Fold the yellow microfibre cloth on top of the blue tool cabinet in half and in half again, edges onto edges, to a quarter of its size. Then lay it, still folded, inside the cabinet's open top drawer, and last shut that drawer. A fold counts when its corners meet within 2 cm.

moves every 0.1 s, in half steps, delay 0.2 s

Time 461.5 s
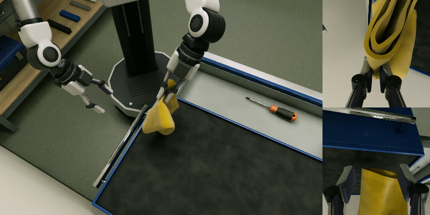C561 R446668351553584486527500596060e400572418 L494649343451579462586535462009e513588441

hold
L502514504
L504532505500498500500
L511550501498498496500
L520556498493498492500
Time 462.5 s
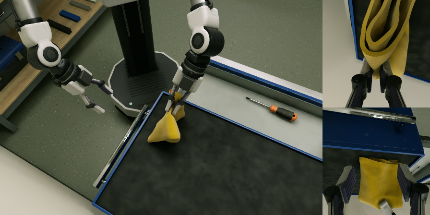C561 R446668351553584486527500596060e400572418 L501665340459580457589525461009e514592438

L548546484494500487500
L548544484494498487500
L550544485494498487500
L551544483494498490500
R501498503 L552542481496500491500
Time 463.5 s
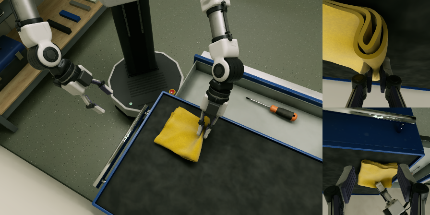C561 R446668351553584485527500596060e400572418 L525687330473583451591506460009e527612431

L531508490
L515502497
hold
L500498504498500499500
L499498506
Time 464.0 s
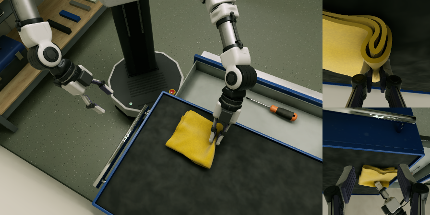C561 R446668351553584486527500596060e400572418 L534691326474583451592505461009e533625429

L499498506498500499500
hold
hold
hold
hold
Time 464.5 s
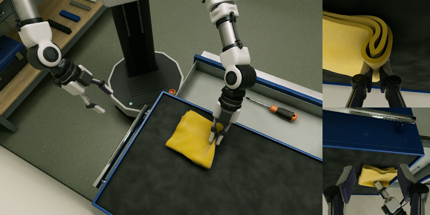C561 R446668351553584486527500596060e400572418 L534691326475583450592504460009e533624429

hold
L502498508
hold
L502498508
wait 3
R519502499499500502497
R540506495501502503493
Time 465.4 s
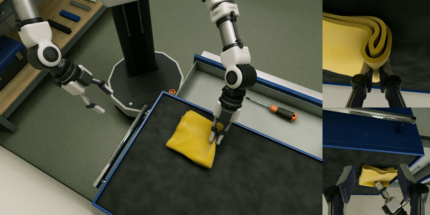C561 R446668351553584486527500596060e400572418 L534691326475583450592504461009e533623429

R565512491
R576514488501504503496
R580518488
R580516488499502502496
R580516488499502502500
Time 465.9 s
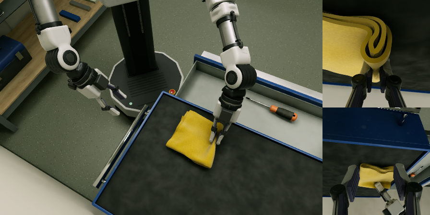C561 R459671349550585485528500596049e412574417 L534691326475583450592504461009e533623429

R582516489501504503495
R580516488
R581516487499504502495
R580518486499504502500
R579518487499504502496
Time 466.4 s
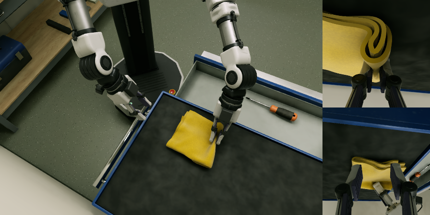C561 R479675345548587485530500595038e430583416 L534691327475583450592504461009e533623429

R571518488500504500500
R563516490500504500500
R549514491
R539512492499502502500
R532514493
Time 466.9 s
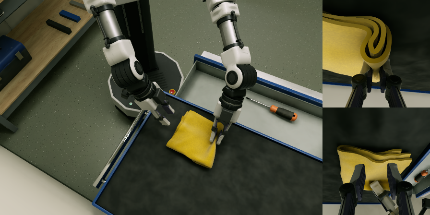C561 R497680342545588484533500594032e442594415 L534691326475583450592504461009e533623429

R527518493499502502500
R525522493501504503500
R523522492
R517516494500504500500
R509510496500502500500
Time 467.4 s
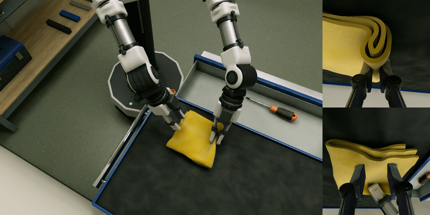C561 R505685339542589484535500594032e447603413 L534691327475583450592504461009e533623429

R503504499
hold
hold
hold
hold
R497498505
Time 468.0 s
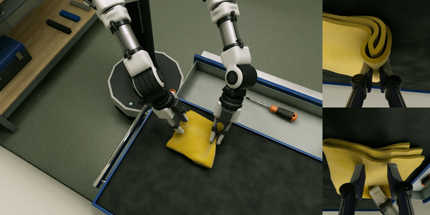C561 R507687338542589484536500593032e448608412 L534691327475583450592504460009e533623429

hold
hold
hold
R498500503500500500496
R495504504
R495508504
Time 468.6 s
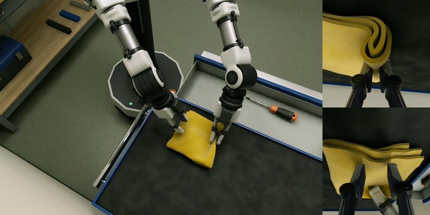C561 R507687338542589483536500593031e448608412 L534691327475583450592504461009e533623429

R495510504
R497512505
R495512504
R497510505
R496510502
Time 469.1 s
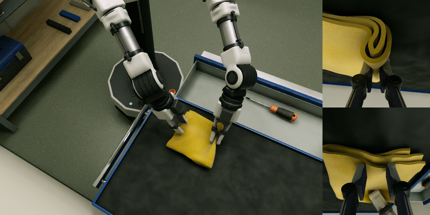C561 R507690339542589484536500593028e448609411 L534691327475583450592504461009e533623429

R498510503
R498510503
R498510503
R497512505
R497512505
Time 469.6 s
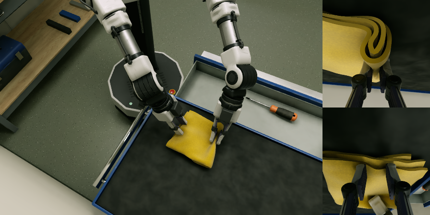C561 R507693339542589484536500593028e448611411 L534691327475583450592504461009e533623429

R497512505
R498496503
hold
R498498503
hold
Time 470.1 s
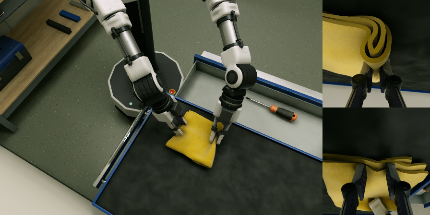C561 R507694339542589483536500593028e448612411 L534691327475583450592504460009e533623429

hold
hold
R498500503500500500490
R498500503500500500490
R498500503500500500490
hold
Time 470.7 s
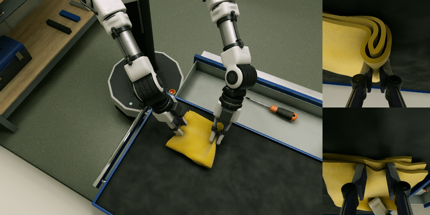C561 R507694339542589483536500593025e448611411 L534691327475583450592504461009e533623429

R498500503500500500493
hold
hold
hold
R498500503500500500493
R498502503500500500493
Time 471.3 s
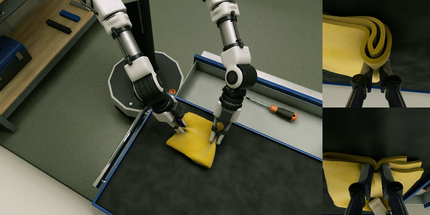C561 R507694339542589483537500593013e448612411 L534691327475583450592504460009e533623429

hold
hold
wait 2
R498494503
R501484503
R502474501
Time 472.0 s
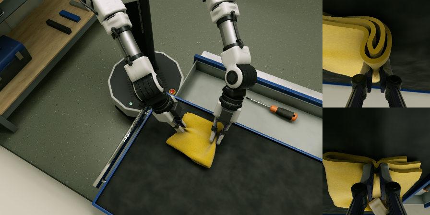C561 R507694338542589483537500593008e448612411 L534691327475583450592504460009e533623429

R503466502
R503460502
R503462502
R502470501
R502480501
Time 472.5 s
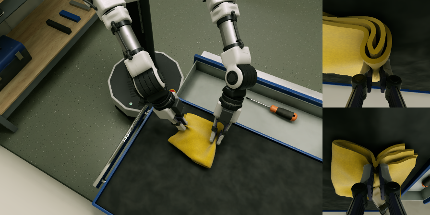C561 R508687338542589483537500593008e448609412 L534691327474583450592504461009e533623429

R499488502
hold
hold
hold
R494512506
R493526505
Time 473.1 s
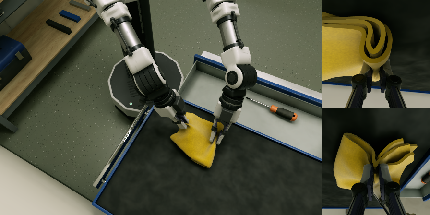C561 R509684338542589483537500593008e448608412 L534691327474583450592505460009e533623429

R492536507
R492534507
R494522506
hold
hold
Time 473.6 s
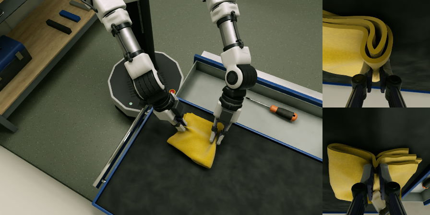C561 R507691338542589483537500593008e448610411 L534691326475583450592504461009e533623429

R498498503500500500507
hold
hold
hold
hold
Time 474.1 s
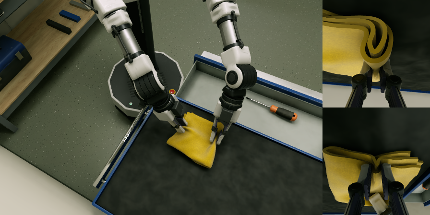C561 R507691338542589483537500593015e448611411 L534691326475583450592504461009e533623429

hold
R497498505500500500493
R497500505500500500493
R498500503500500500494
hold
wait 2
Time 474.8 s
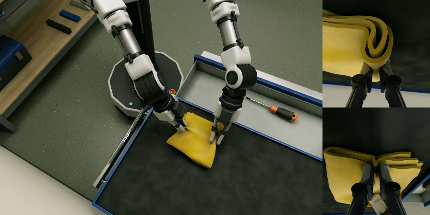C561 R507692338542589484537500593008e448611411 L534691327475583450592504461009e533623429

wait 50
R498492503
R501484503
R502474501
R503470502
R503468502
R503470502
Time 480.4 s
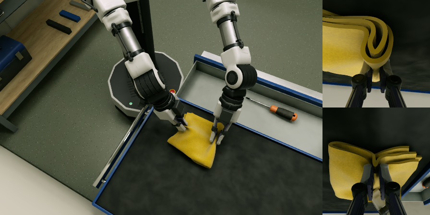C561 R508689338542589484537500593008e448610411 L534691327475583450592504461009e533623429

R502476501
R502482501
hold
hold
hold
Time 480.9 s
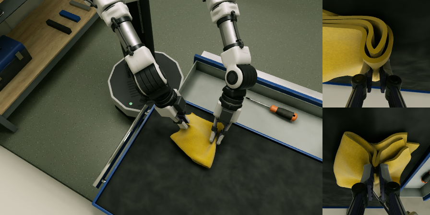C561 R509683337542589484537500593008e448609412 L534691327474583450592504460009e533623429

hold
L499498506500500500513
hold
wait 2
L497496505500500500514
L497494505
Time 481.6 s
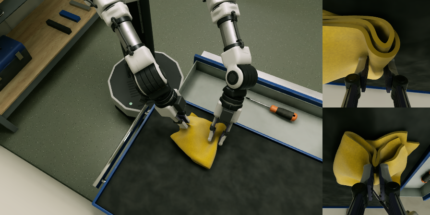C561 R509683337542589484537500593008e448609412 L535691327474583450592505460022e534623429

hold
L496496507
hold
hold
hold
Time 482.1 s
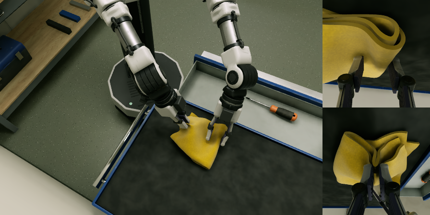C561 R509683337542589484537500593008e448609412 L535690327474583450592505461036e533623429

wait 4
R495496504 L498484508498500499503
L499470511498500499506
R498492503 L501454514
R498488503 L503448518500502500508
R498472503498502499500 L509448524498506499500
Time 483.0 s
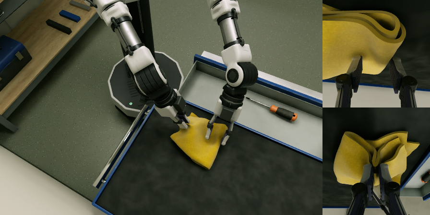C561 R509683337542589484537500593008e448608412 L535688327475583450592504461042e533620430

R497456501498504496500 L516458532498514499509
R498438499498508496500 L524468543497522498500
R498428499499510495500 L529476549497528498509
R499422497499510495500 L529484549497530498500
R497422498497508494500 L529488546497530498508
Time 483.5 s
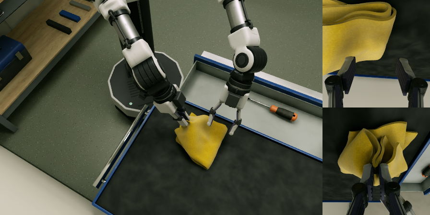C561 R509675337543589482539500592008e448604414 L538677333471582450588503453058e536607434

R492424498497506494500 L524494546496528500500
R490424501499504495500 L518496545496526500509
R486424504499502495500 L512504544497524501500
R484424504499500495500 L507508541499522502508
R483426506497498494500 L506510538499520502500
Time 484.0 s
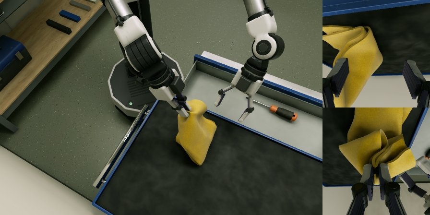C561 R509657336545586477545500589007e446595417 L545675344461580455574499433081e544601439

R483424506497496494500 L504512537499520502508
R482426508496496495500 L503510534499522502500
R482428508498496496500 L501510531499520502500
R483434509499496495500 L499506522
R484440507 L498504515
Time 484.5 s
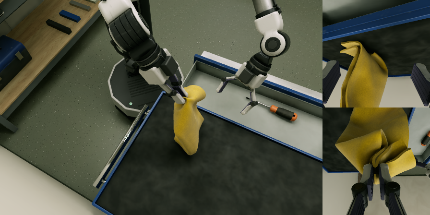C561 R505638336550583476544500590007e442586421 L547678353452579462561499421096e549600441

R483444506499498495500
R483444506498498496500
R483444509498496496500
R484446507498496496500
R487456506
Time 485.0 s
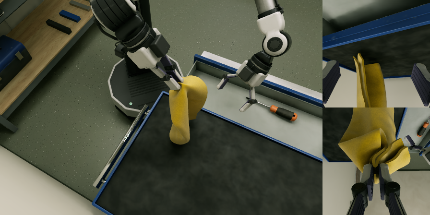C561 R502623337553581475542500591007e438580423 L547679355450579464557499418096e550599442

R490470506499498497500
hold
R496494502
L498498503
hold
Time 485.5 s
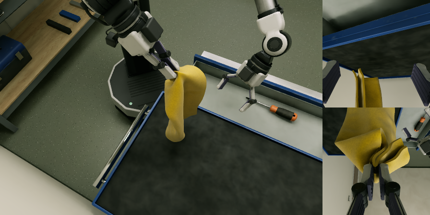C561 R500614338555580476540500592007e435578423 L547679355450579464557499418096e550599441

hold
hold
hold
L497498501
hold
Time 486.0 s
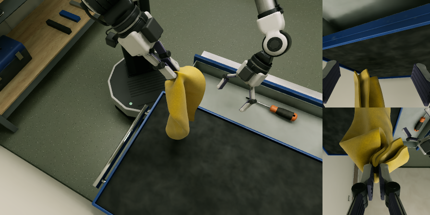C561 R500614338555580476540500592007e435578423 L547679356450579464557499418096e550599442

hold
hold
hold
hold
hold
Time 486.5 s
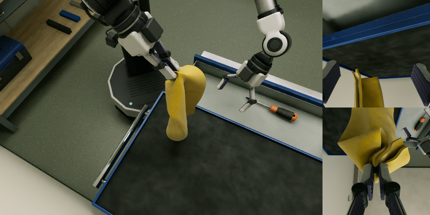C561 R500614338555580476540500592007e435578423 L547679355450579464557499418096e550600441

hold
hold
hold
hold
hold
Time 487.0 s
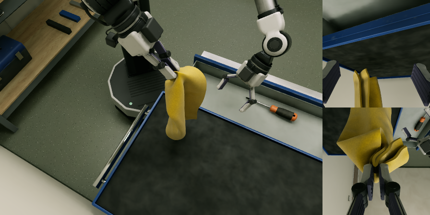C561 R500614338555580476540500592007e435578423 L547679355450579464557499418096e550600441

hold
hold
hold
hold
hold
